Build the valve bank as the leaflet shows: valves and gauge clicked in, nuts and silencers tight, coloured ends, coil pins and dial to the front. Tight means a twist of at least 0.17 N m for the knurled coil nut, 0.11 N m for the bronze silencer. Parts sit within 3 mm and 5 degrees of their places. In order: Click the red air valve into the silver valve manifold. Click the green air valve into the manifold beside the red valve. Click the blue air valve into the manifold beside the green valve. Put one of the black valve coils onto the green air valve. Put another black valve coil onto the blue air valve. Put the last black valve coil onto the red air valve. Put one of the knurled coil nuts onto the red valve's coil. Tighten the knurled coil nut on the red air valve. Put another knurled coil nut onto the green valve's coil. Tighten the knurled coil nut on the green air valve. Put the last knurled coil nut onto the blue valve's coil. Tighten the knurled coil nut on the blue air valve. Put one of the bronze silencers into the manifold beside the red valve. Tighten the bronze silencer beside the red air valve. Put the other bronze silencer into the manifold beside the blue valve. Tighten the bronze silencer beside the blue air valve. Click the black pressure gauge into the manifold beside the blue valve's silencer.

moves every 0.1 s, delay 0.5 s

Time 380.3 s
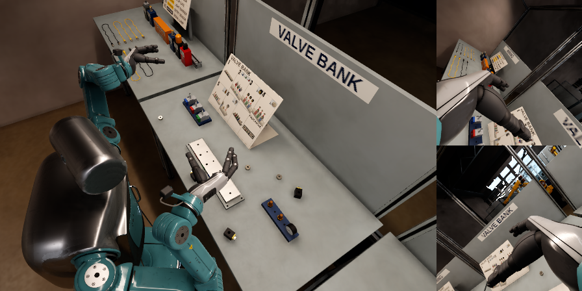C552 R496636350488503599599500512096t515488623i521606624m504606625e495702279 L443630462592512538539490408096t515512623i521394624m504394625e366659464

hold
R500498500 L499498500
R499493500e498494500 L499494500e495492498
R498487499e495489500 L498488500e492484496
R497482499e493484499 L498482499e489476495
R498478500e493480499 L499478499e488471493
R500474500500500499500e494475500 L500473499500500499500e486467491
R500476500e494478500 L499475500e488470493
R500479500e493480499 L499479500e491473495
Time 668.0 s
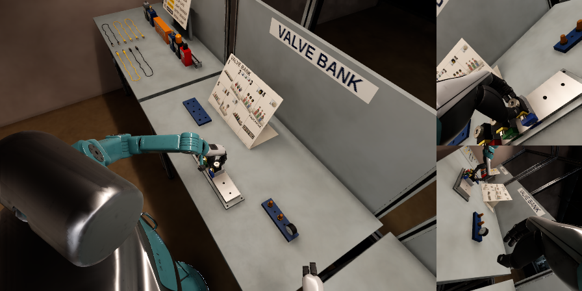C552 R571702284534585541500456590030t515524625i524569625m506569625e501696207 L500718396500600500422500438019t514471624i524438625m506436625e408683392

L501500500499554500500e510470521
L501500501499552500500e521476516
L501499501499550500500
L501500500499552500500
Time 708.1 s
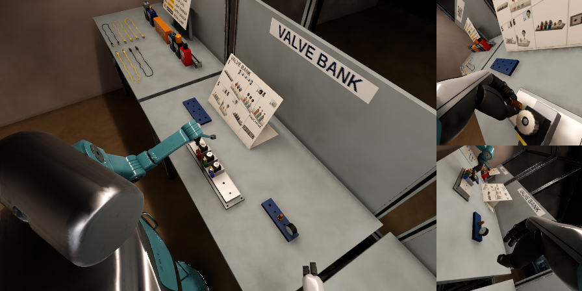C552 R571702284534585541500456590030t515524625i524569625m506569625e501696207 L476729437500600500495500400008t515467625i524443626m507445626e412696375

L500501499499551500500
L500501499499551500500
L500501499499551500500
L500500499499551500500t502482494
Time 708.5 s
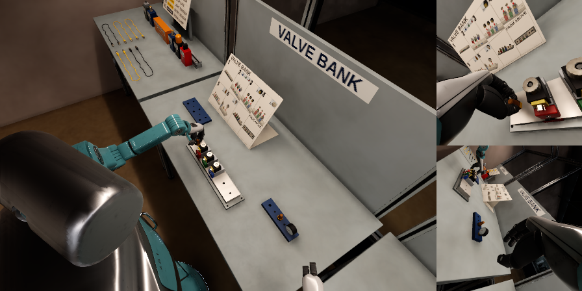C552 R571702284534585541500456590030t515524625i524569625m506569625e501696207 L476730437499600500434500425007t515465625i524443626m506445626e399690381

L500500499499538499500t501491497i499505498m500505498
L500500499499517499500t500501500i499500500m500501500
L500500499500491500500t500501500i500499500m500499500
L499500499500468501500t500501500i500498500m500498500e474507489
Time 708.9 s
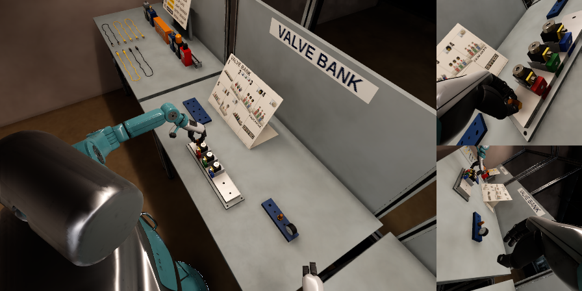C552 R571702284534585541500456590030t515524625i524569625m506569625e501696207 L476730437499600500401499490007t515465624i524442626m506444626e394677394

L499500500501454501500t501501500i500497500m500497500
L500500500501450500500t501503500i500496500m500497500
L500500500501450500500t501505500i500494500m500492500e485516482
L501499501500449499500t500503500i500496500m500492499
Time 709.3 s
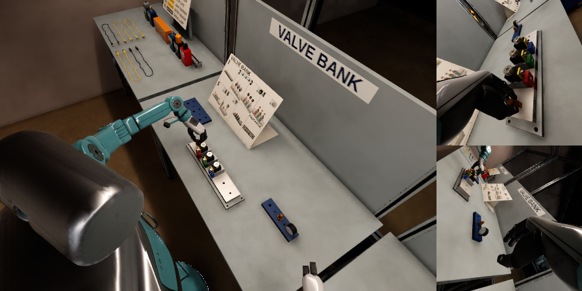C552 R571702284534585541500456590030t515524625i524569625m506569625e501696207 L476730437500600499405501531009t514467625i524442626m506444626e404674399

L501499501501448499500t500493500i500506500m500501500
L501498501501448500500t500493500i500506500m500501500
L501498501502448500500t500493500i500507500m501500500
L500498502502448500500t501497499m500500499
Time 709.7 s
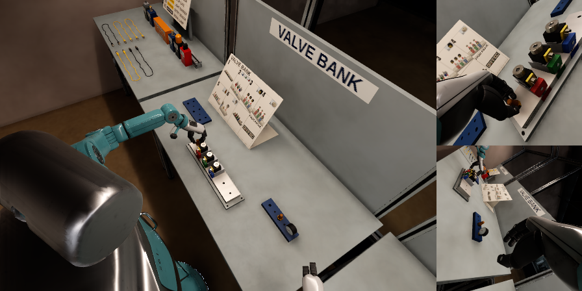C552 R571702284534585541500456590030t515524625i524569625m506569625e501695207 L476730436499600500405499468014t515469625i524438626m506440626e393677394

L500498502501448500500t502491497i499505498m500505498
L500499501501448500500t503485495i498507497m500509498
L501498501502470501500t504479492i498509496m500510497
L501498501502510501500
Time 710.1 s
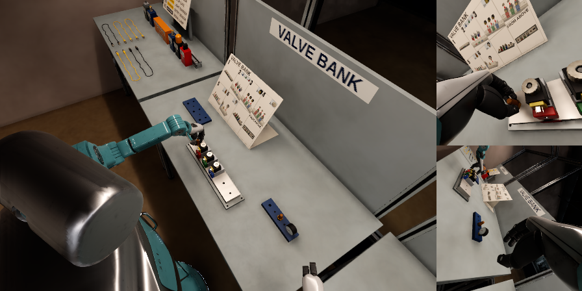C552 R571702284534585541500456590030t515524625i524569625m506569625e501695207 L476730436500600499461499408012t514466625i524441626m506437626e402691381

L500498502501540500500t505481493i498510496
L500498502500550499500
L501498502500552499500
L501498502500552499500
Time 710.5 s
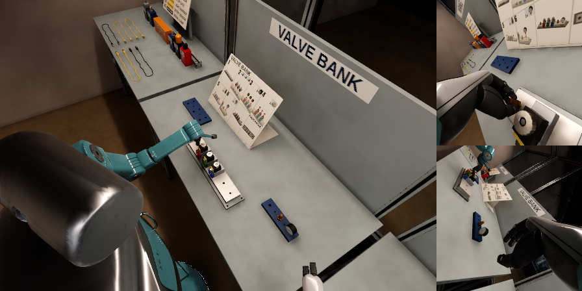C552 R571702284534585541500456590030t515524625i524569625m506569625e501695207 L476730436500600499523499403008t513465624i524442626m506441624e417696376

L501498501500552499500
L501498501500552499500
L501498500500551499500
L501498500500549499500
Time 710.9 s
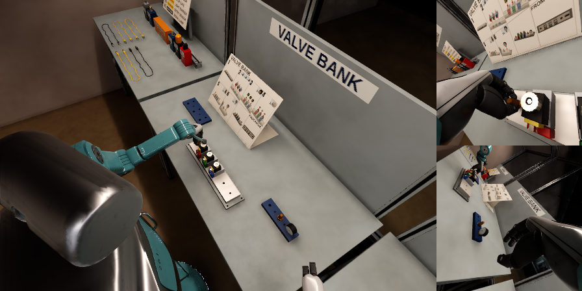C552 R571702284534585541500456590030t515524625i524569625m506569625e501695207 L476730436499600499460499408007t514464624i525442625m506442624e402692380

L501498500500549499500
L501498500499550499500
L501498499499541499500t502490497i498506498m500504498
L501497499500522499500t500499500i500501500m500501500
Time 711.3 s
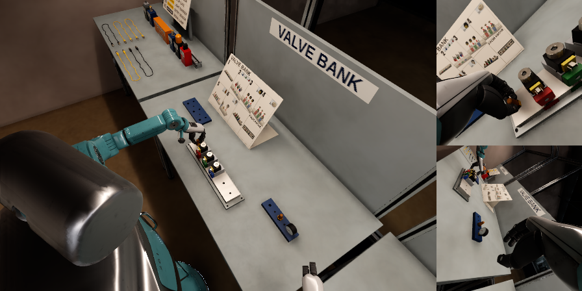C552 R571702284534585541500456590030t515524625i524569625m506569625e501695207 L476730437498600500412498453007t514464624i525442625m506441624e393682389

Lt500501500i500499500m500499500
L501498499t500501500i500498500m500498500
L500499500500499500500t500501500i500498500m500497500
L500501500t500502499i500497500m500496500
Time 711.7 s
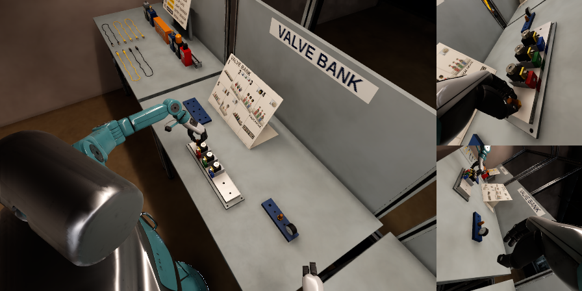C552 R571702284534585541500456590030t515524625i524569625m506569625e501696207 L476730437499600499404499528007t514464624i525441625m506442624e402673399

Lt501504500i500496500m500496501
Lt501505500
L500500500500498500500t501503500
L500500500500481500500i499499500m500499500
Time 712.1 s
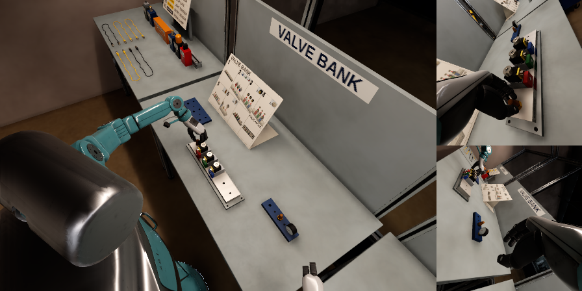C552 R571702284534585541500456590030t515524625i524569625m506569625e501695207 L476729437500600500406500533012t514467625i525440625m507440624e404673399

L499500501501462501500
L499500499500453500500m500499500e471513482
L501499499500451499500e482522477
L501500500500450500500
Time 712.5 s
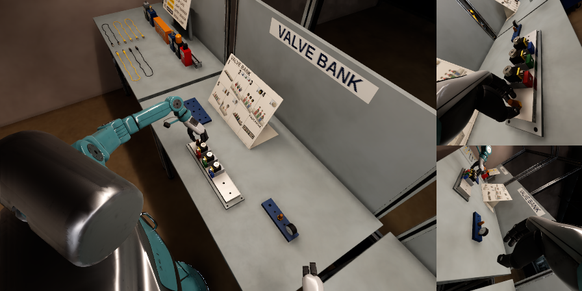C552 R571702284534585541500456590030t515524625i524569625m506569625e501695207 L476730437500600500405500532020t515471625i525436626m507436625e404673399

L501500500501449500500t500499500i500502500m500501500e506528474
L500500500501449500500t500495500i500505500m500505500
L499500500500449500500i500505500
L500500501500448500500i500506500m500505500
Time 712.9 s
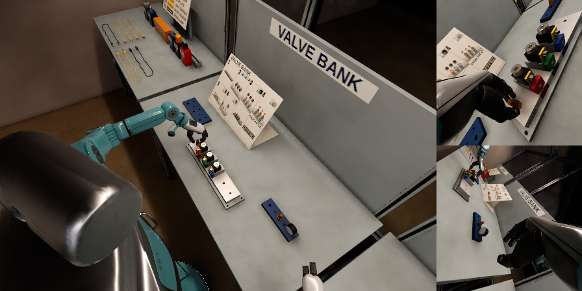C552 R571702284534584541500456590030t515524625i524569625m506569625e501695207 L476730436499600499402499479021t515471624i524436626m507435625e394675395

L501501500501448501500t500496500i500506500m500505500
L501501499500449502500t501500500i500506500m500505500
L501500499500452501500t501500500i500501500m500505500
L501500499500482501500i500500499m500505500
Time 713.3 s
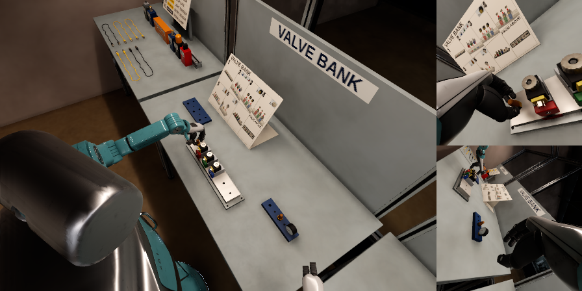C552 R571702284534585541500456590030t515524625i524569625m506569625e501695207 L476729437500600499450499413014t515468624i524439626m507439625e399690382

L501501499500522501500t502492499i499504499m500502499
L500501499500545501500t502485496i499508498m499505497e454494514
L500501499500551501500t501483494i498509497m499505496
L500501499499552500500t500483494i498510496m499507496
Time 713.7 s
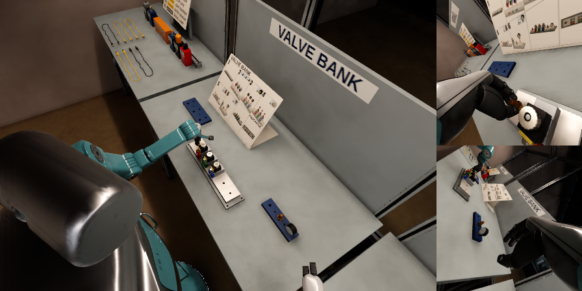C552 R571702284534585541500456590030t515524625i524569625m506569625e501695207 L476729437501600500513499401010t514468625i524444626m507443625e414695376

L500501500499552500500t500482494i497511496m500508496
L500501500499551500500t500481494
L499501500499551500500
L499501500499551500500
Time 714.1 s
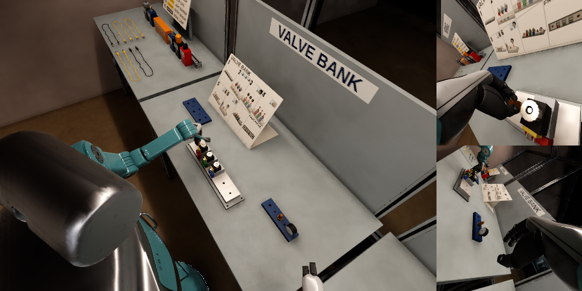C552 R571702284534585541500456590030t515524625i524569625m506569625e501696207 L476729437499600500473500404007t516467625i524444626m506444625e406693379

L499501500499549500500e508479521
L499501501499549500500
L499501501499550500500t502484494i498509496
L499500501500536499500t501493498i499504498m499504498
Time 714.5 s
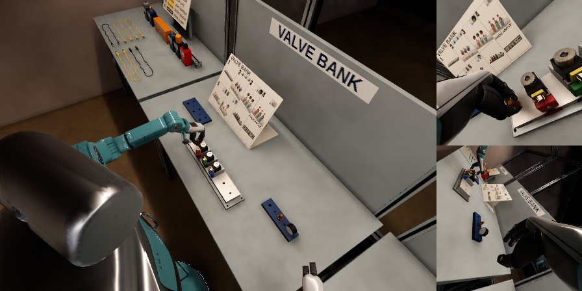C552 R571702284534585541500456590030t515524625i524569625m506569625e501695207 L476729437499600500414499449007t514466624i524445626m507443625e393681390

Lt500501500i499500500m500499500
L499501501500489501500i500499500
L500501501500466501500t499502500i500499500m500498500
L500501500500454500500t500502500i500498500m500498500e469508486
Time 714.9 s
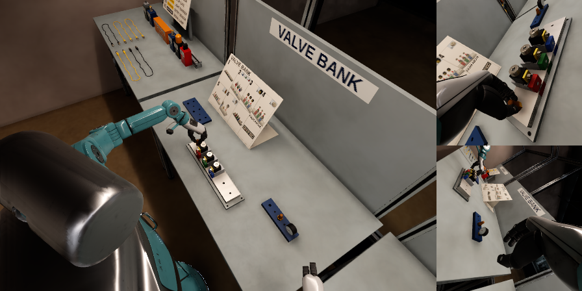C552 R571702284534585541500456590030t515524625i524569625m506569625e501696207 L476729436499600500402499519007t514466624i524445626m507443626e401674398

L500500500500452500500t500504500i499497500m500496500e480519478
L500500500500451500500t501505500i500491499m500493499
L500500501500449500500t501500500i500493499m500497500e504529473
L500500500500448500500t501493500i500506500m500506500
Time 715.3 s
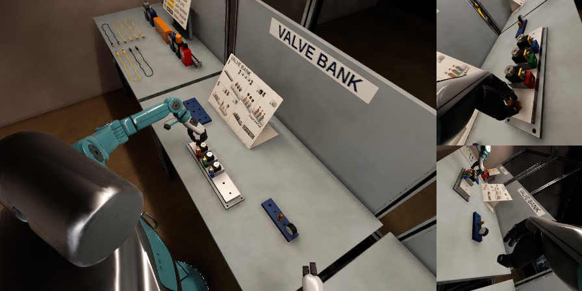C552 R571702284534585541500456590030t515524625i524569625m506569625e501696207 L476730436499600500402499518010t514467625i524443626m507442626e402674398

L500500500500448500500t501493500i500505500m500505500
L501500500501448500500t500493500i500506500m500506500
L501500500501448501500t500499500i500503499m500506500
L501501500500449501500
